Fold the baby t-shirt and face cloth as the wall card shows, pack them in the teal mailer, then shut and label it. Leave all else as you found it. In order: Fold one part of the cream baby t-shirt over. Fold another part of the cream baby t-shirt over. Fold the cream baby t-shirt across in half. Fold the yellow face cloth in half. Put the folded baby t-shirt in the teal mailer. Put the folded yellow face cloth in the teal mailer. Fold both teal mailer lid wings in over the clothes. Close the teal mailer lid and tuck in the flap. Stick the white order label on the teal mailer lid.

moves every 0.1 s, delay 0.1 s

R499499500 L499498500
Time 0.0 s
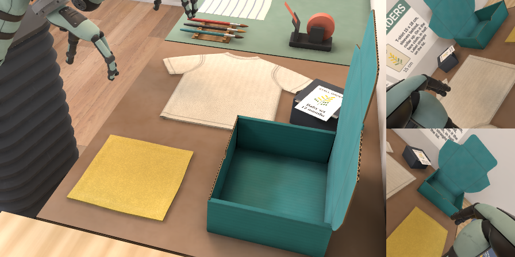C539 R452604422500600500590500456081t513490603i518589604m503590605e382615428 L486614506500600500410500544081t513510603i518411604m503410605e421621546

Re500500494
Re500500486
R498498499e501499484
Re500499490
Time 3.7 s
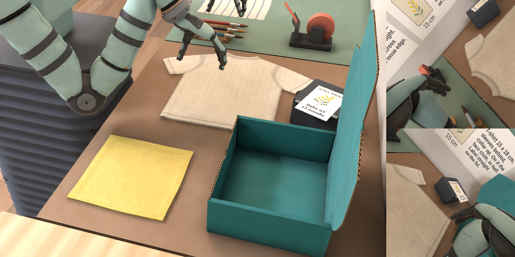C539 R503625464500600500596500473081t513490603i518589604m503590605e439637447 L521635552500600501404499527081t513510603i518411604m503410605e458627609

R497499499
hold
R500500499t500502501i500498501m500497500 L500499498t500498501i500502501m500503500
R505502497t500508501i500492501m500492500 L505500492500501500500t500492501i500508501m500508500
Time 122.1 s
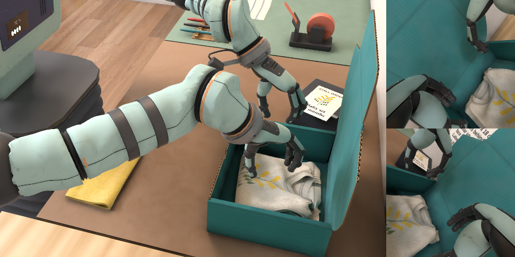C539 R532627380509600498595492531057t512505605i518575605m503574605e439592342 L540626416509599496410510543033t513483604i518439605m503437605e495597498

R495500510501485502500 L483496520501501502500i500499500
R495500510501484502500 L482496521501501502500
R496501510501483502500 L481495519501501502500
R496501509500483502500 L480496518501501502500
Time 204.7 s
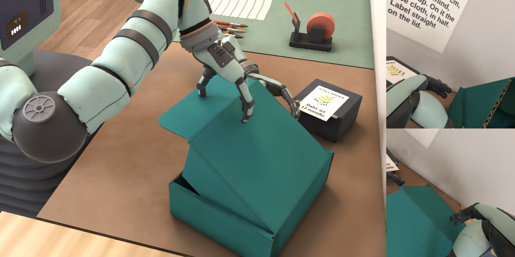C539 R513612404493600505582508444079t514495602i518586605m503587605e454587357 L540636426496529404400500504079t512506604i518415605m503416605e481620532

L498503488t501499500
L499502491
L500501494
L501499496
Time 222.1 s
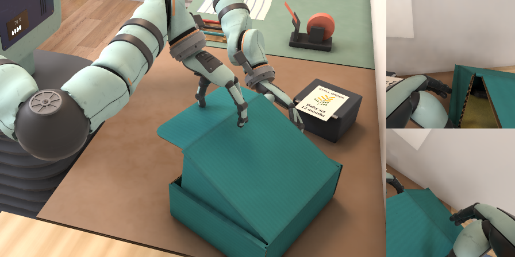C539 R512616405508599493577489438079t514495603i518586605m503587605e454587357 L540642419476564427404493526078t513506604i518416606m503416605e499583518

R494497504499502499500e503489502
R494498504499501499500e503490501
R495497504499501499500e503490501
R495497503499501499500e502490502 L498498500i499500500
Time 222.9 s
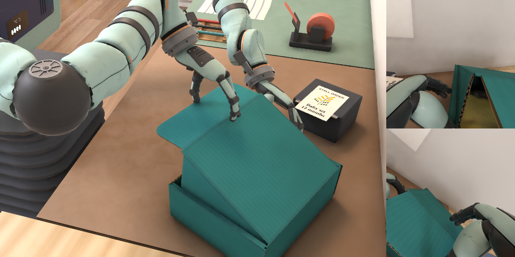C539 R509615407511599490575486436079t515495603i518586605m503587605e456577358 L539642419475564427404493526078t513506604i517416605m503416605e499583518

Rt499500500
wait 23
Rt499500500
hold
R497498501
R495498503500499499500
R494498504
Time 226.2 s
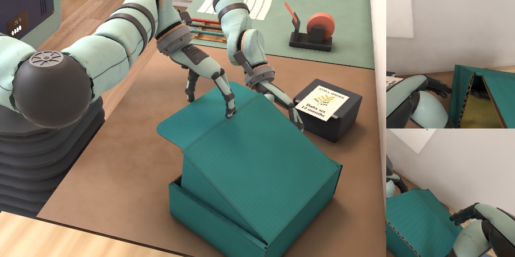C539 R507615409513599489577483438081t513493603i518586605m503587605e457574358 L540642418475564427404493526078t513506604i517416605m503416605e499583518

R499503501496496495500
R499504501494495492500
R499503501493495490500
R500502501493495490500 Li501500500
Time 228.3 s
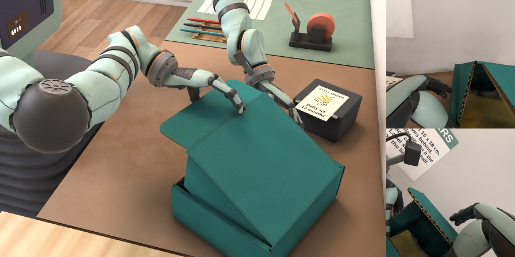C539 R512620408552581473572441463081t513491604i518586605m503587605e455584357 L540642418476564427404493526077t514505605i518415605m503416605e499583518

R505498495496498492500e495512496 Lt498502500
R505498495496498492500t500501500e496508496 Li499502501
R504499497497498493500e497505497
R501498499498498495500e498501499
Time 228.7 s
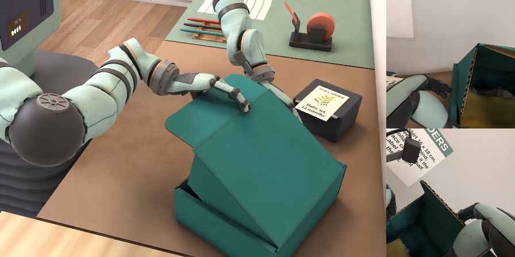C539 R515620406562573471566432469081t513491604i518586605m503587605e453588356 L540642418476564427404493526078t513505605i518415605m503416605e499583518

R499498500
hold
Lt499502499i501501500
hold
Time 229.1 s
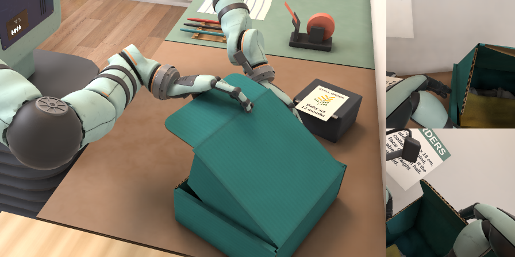C539 R516620406565570470564428471081t513492604i518586605m503587605e452589355 L540642418476564427404493526078t513506605i517415606m503416605e499583518

hold
Rt500501501i500501500m500499500 Lt498501500
R500499500499500497500t500498500i500503499m500502500 Li500501499
R501500499497499494500e498509500
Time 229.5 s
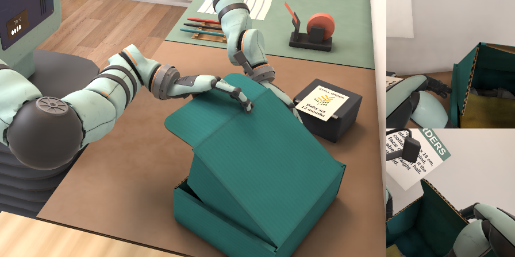C539 R516620406565570470564428471081t513492604i518586605m503587605e452589355 L540642418475564427404493526079t513507604i518416606m503416605e499583518

R502501498496499491500
R503500497495499490500e496513500 Lt499500500i501500500
R504500497495499489500e495514500
R504499497495499487500e496513501
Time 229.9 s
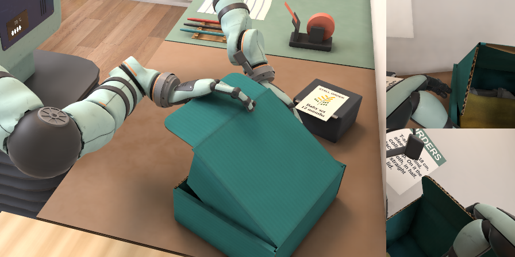C539 R517620405573560468555420476081t513490603i518589604m503589605e451594355 L540642418476564427404493526078t512507604i518416605m503416605e499583518

R505499496494498487500e496511501 Li500500501
R506500495494498487500
R507499495495499487500
R507499495495499488500e498509502
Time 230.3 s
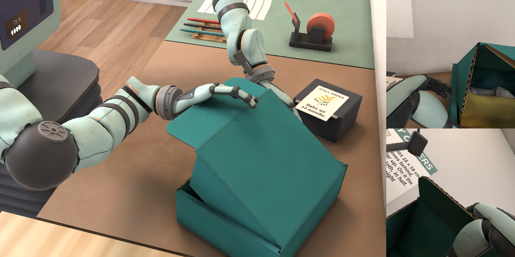C539 R520619403584542465539409484081t513490603i518589604m503589605e449599356 L540642418476564427404493526077t513504605i518414605m503415605e499583518

R506499495495498489500
R505499496496498491500 Lt497504498i501503501
R505499496497499493500 Lt497505498
R504499497498500495500 Lt496506498i501504501
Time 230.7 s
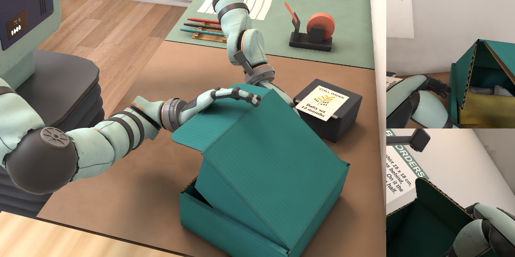C539 R523619401590525464524403491081t513490603i518589604m503589605e448602356 L540642418476564427404493526076t514503605i517413605m503416605e499583518

R502499498500500497500
Lt496506498i501505501
Rt500499500 Lt496506498
Lt495506498
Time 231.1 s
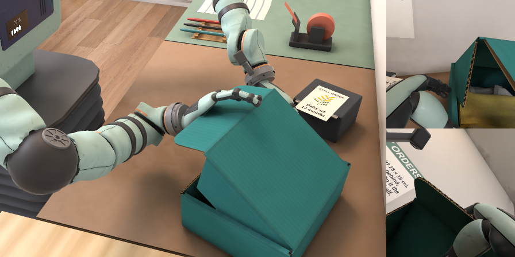C539 R524618400591521464519402492081t513490603i518589604m503589605e448602357 L540642418476564427404493526077t514505605i518414605m503416605e499583518

Lt495506498
Lt495506498i501505502
R503497498
R505494496499500499500 Lt495506498i501506502
R507495496
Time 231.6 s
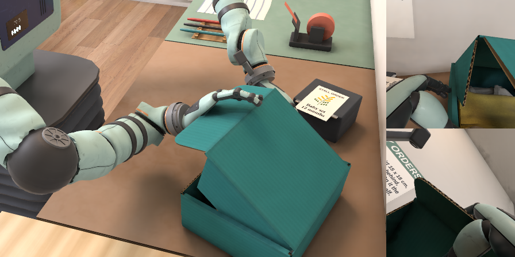C539 R524618400591521464519402492081t513489603i518589604m503589605e448602357 L540642418476564427404493525078t513505604i518414605m503416605e499583518

R507498496500500499500 Lt495507498
R507499496500500498500e500502502 Li501505501
R508498496t500501500e500504502
R508498496500500498500e500503502 Lt495506498i501505500
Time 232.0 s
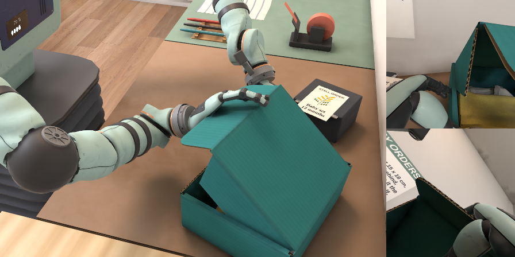C539 R527617398591519464517402493081t513489603i518589604m503589605e449601357 L540641418476564427403493525078t513506604i518416606m503416605e499583518

R508499496e501503503 Li501503500
R507499497499500499500 Li501502499
R506499498499500499500 Lt495504498
R505498498t499500500 Li501502498
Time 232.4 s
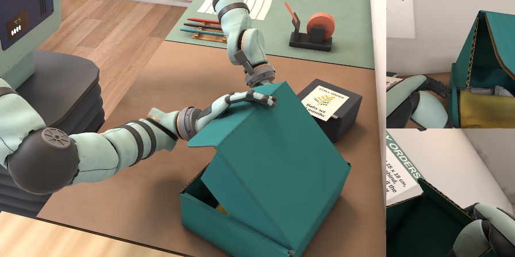C539 R530617397592517464516401495081t513490603i518590604m503589605e448602357 L540641419476564427403493525079t513507604i518416606m503416605e499583518

R504499499500501499500
Li502503500
Rt500500499 Li502504501
Ri500498501 Li502505502
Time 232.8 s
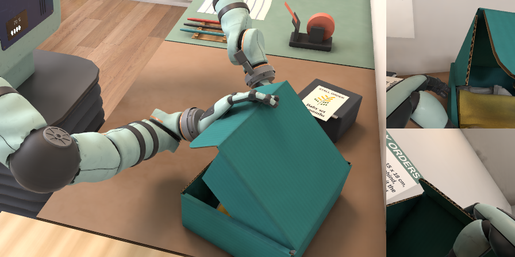C539 R531617397592516464515401495081t512490603i518590604m503589605e449602357 L540642419476564427404493526079t512506604i517415603m503416605e499582518

Li502506503
Rt501501500 Li502505503
Rt501502501i500497501 Lt495504498
Rt501503501
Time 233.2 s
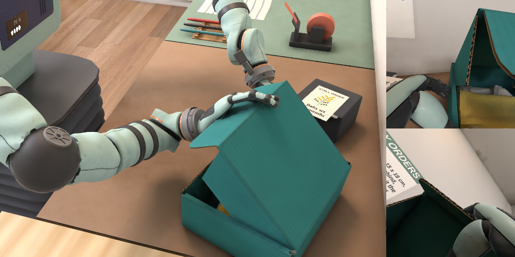C539 R531617397592516464515401495081t513491602i518590604m503589605e449602357 L540641419476564427403493525078t512506604i518415605m503416605e499583518

Rt500504501
Rt500504501
hold
Rt500501500 Lt495503499
Rt500499499
Lt496502499
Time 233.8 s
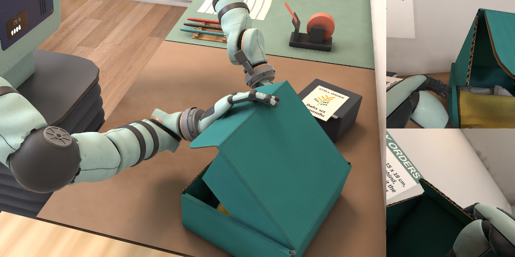C539 R531617397592516464515401495081t513495604i517589604m503589605e449602358 L540641419476564427403493525078t512506604i518415605m503415605e499583518

Ri501498501 Lt497502499
hold
Lt497502499
Lt497502499
hold
Lt498501500
Lt498500500
Lt498499500i501505501
Ri500497501 Lt498498500
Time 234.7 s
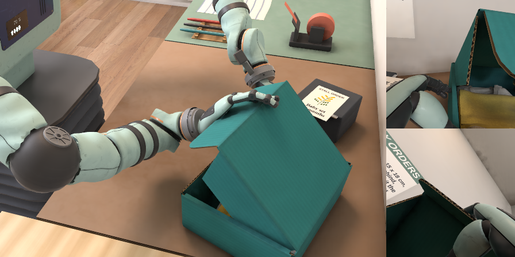C539 R531617397592516464515401495081t513494603i518590604m503589605e449602358 L540641419476564427404493525077t513505604i518415605m503416605e499582518

Lt498498500
Lt498498500
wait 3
Li500506501
hold
Ri500499500 Li500507502
hold
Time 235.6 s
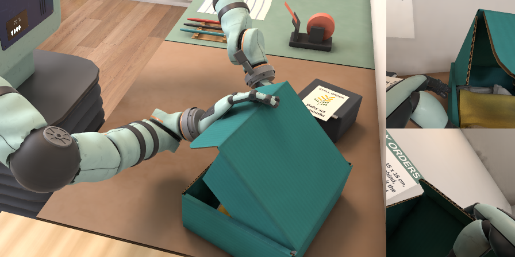C539 R531617397592516464515401495081t513494603i518589604m503589605e449602358 L540641419476564427404493526074t513502604i518415605m503416605e499582518

Li501507502
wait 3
Ri501498500
Ri500497500
Ri500497501
Ri500497501 Li501507501
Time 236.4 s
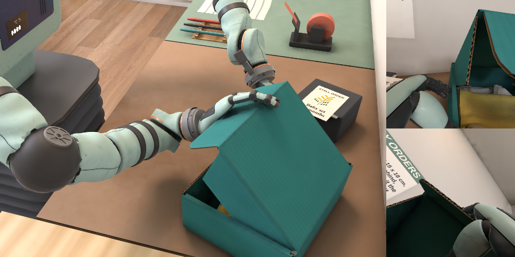C539 R531617397592516464515401495081t513494603i518587604m503589605e449602358 L540641419476564427404493526074t513502604i518415605m503416605e499583518

Ri500495501
Ri500493502
Ri500492502
Ri500492502 Lt497500500
R501500499i500493501 Lt497500500
hold
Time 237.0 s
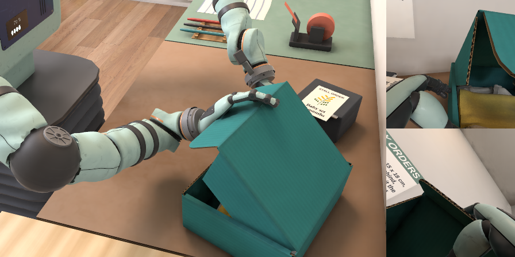C539 R531617397592515464515401495080t513494603i518583606m503589605e449602358 L540641419476564427404493526073t514501605i518415605m503415605e499583518

Ri499495501
Ri499495501
R500500500i499494501
R497501502501500501500 Li501507502
R495501503i500493501
R493501504501501502500
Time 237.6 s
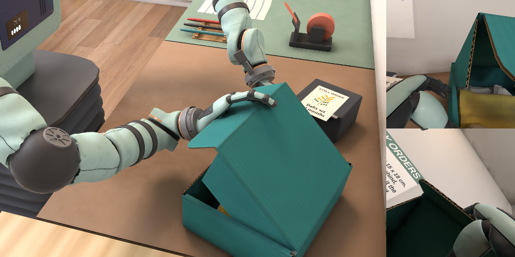C539 R530617398592517464515401494078t513494603i517580606m503589605e449603357 L540641419476564427404493526073t514501605i518416605m503415605e499582518

R491501505501501502500i500495501
R490500506501501502500t499500500i500496501 Lt496499500
R490500506502501503500
R490500505502501503500 Li500505501
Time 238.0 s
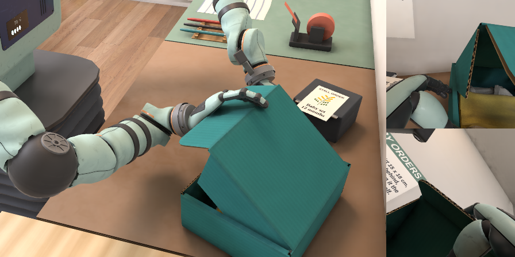C539 R526618400591520463519402493076t513494603i517575607m503589605e448605357 L540641419476564427404493526073t513502605i518417606m503416605e499583518

R489498505502500504500i500506499
R489498505502500506500t500497501i500510499
R489497505503501507500t500496500i501513497e499498498 Li500503501
R488495505504502509500t500497500 Li500502500
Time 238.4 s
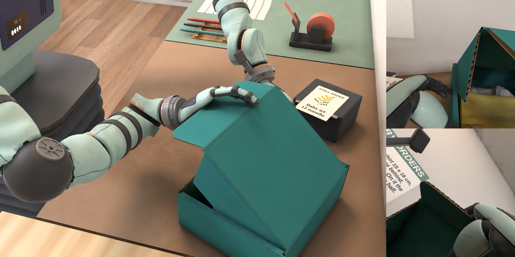C539 R522618402588529463527404489081t512492603i517582606m503589605e446606356 L540641419476564427404493526073t513502605i518418606m503416605e499582518

R489495505505501511500
R489494505506501512500 Li500501500
R490493504506502512500
R492494503505502512500e500500499
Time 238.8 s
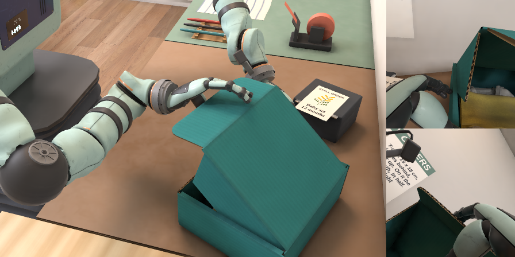C539 R517617404582545464541410482081t512490603i518589604m503589605e445606355 L540641419475564427404493526072t513501605i518418606m503415605e499582518

R494494502505501512500e501498499 Lt497500500i500501500
R495493501506501512500e500499500 Li501500500
R495492501507501512500e501500501
R496491502506501512500
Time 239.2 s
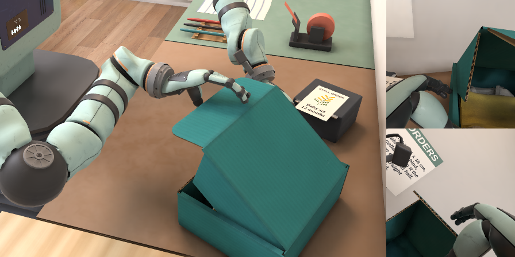C539 R514615405570564468558423473081t512490603i518589604m503589605e444606355 L540641419475564427404493526073t513502605i518417606m503416605e499582517

R497491501506501513500
R497491501507501513500 Li500499500
R497492500506501512500
R498492500505501511500
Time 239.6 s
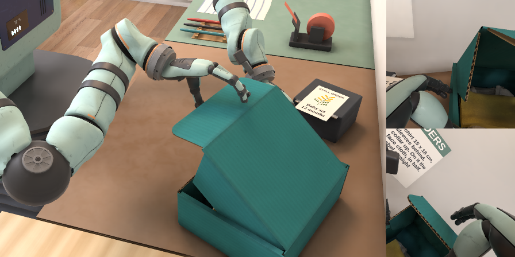C539 R512612406555580474572439465081t512490603i518589604m503589605e445608356 L540641419475564427404493526073t513501605i518416606m503416605e499582518

R498492500504501509500e505500507
R498494501504501507500e504499505 Li499500500
R499495500503501505500e503500504
R499497500
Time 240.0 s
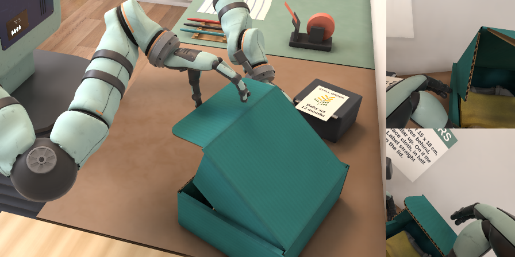C539 R512610406544587479578451461081t512490603i518589604m503589605e446609359 L540641419475564427404493526073t513501605i518415606m503415605e499582518

hold
hold
Li501500500
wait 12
Li499500500
Li499500499
hold
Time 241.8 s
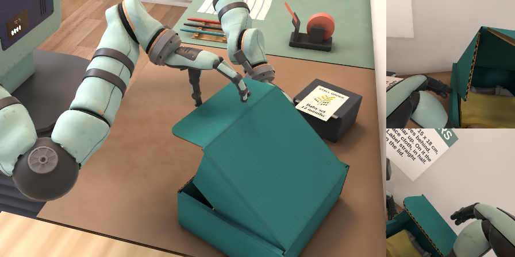C539 R512610406542588479579453461081t512490603i518589604m503589605e447609360 L539641419475564427404492526073t513501605i517415605m503416605e499582518

Li501500500
hold
hold
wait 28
R500496499501500503500
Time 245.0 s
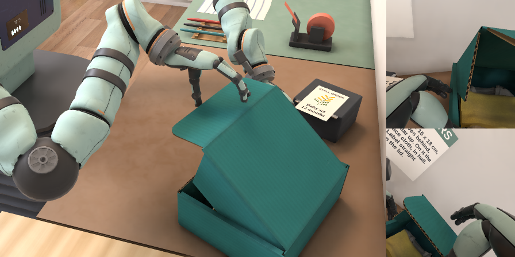C539 R512610406542588479579453461081t512490603i518589604m503589605e447609360 L539641419475564427404493526073t513501605i518415605m503416605e499582518

R501493498503501506500
R502491497504501508500
R502490497505500509500
R502491496505501509500
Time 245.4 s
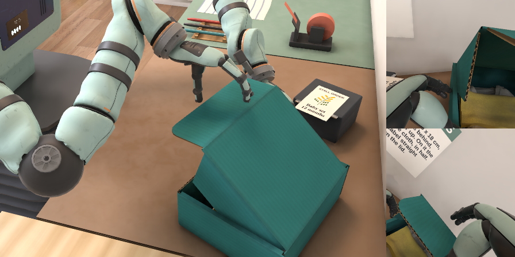C539 R512608405533593483583463458081t512490603i518589604m503589605e448610362 L539641419475564427404493526073t513501605i518415605m503416605e499582518

R503493495505501509500
R504496495505501509500
R505499494505501509500e505491500
R506500493505501509500e504485494
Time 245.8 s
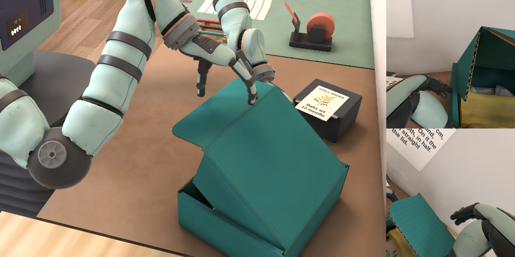C539 R514606403519598490587479455081t512490603i518589604m503589605e450609365 L539641419475564427404493526073t513501605i518415605m503416605e499582518

R507501492505501508500e504482491
R506501493504501507500e503485491
R504501494503500506500e502489494
R502503497502500504500e500494496
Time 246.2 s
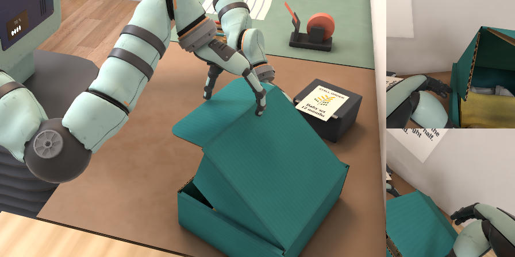C539 R517608400506600496588493453081t512490603i518589604m503589605e452602362 L539642419475564427404493526074t513501605i518415605m503415605e499582518

R500506498
R500508499501500501500e497503498
R501508499501500500500
R501507499500500499500
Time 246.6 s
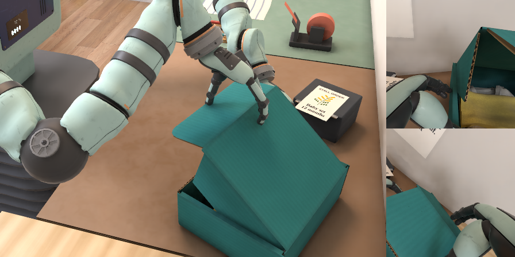C539 R518611399503600498588496452081t513489603i518589604m503589605e452601360 L539641419475564427404493526073t513501605i518415605m503416605e499582518

R501506499499500498500
R502506498498500496500 Li499500500
R502506497497500494500
R502505497496500494500t501502501
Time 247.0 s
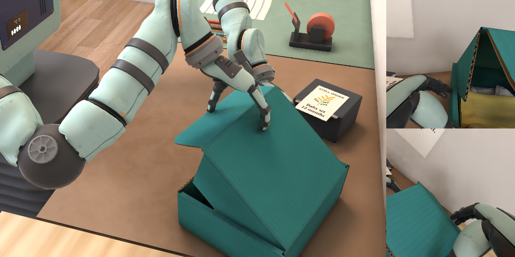C539 R519614398507600496588492453081t512487602i518589604m503589605e450603360 L539641419475564427404493526073t513501605i518415605m503416605e499582518

R502505497496500494500t501503501
R503506497497500494500t501505501e494509499 Li501500500
R503505497497500493500e494511501
R502504498497500494500t500506501
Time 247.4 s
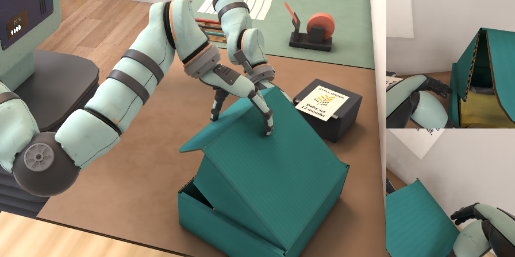C539 R521617397516598491586482453081t513487602i518589604m503589605e448606359 L539641419475564427404493526073t513501605i517415605m503416605e499582517

R501503499497500496500t500505501
R501501499498500497500t501505501 Li500501500
Rt501506502
Rt501507502 Li500502501
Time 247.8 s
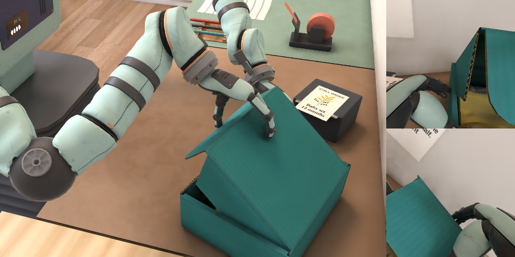C539 R522618396522597488585475454081t512490603i518589604m503589605e446609359 L540641419475564427404493526073t514500605i517414605m503416605e499582517

Rt502508502 Li501502501
Rt502507501
Rt502505501
Rt502503500
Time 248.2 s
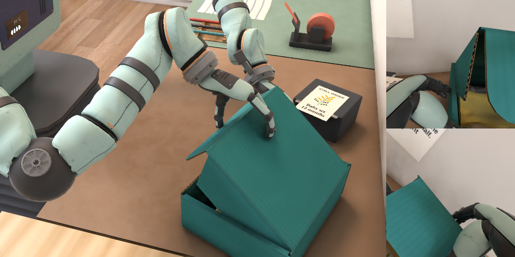C539 R522618396522597488585475454081t513493603i518589604m503589605e446609359 L540641419476564427404493526073t514500605i517415605m503416605e499582517

Li501503500
R499499500t501501500
Rt501501500
Li501503501
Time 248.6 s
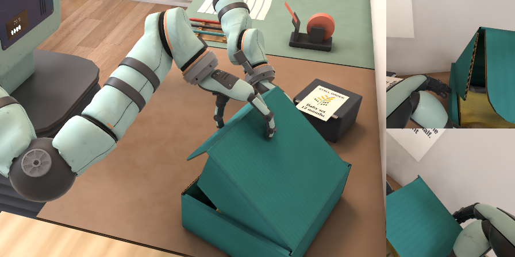C539 R522618396522597488585475454081t513492603i518589604m503589605e446609359 L540641418476564427404493526073t514500605i518415605m503415605e499582518

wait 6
Lt496501499i501504501
hold
hold
hold
Lt495501500
hold
hold
hold
hold
hold
R501500498502500503500
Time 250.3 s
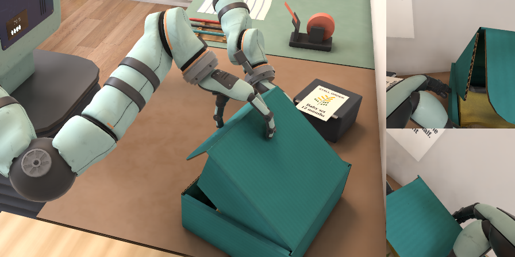C539 R522618396522597488585475454081t513492603i518589604m503589605e446609359 L540641419476564427404493526072t514500605i518415605m503416605e499582518

R503501497503500505500
R503503497
R503506497 Li501504502
R503508497499500499500
